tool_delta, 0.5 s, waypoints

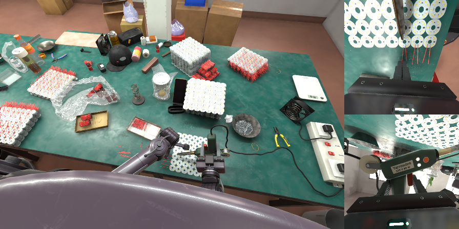R 173 671 251, 17 22 96, -95 30 10, 54. L -41 792 267, -15 99 5, -30 1 -95, 0. Base. Head 12 58. Camera 1566, 0 85 53, 100 0 0

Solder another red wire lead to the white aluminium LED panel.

R500506501499500501490 L502493500500500500499 B500500500 E500500
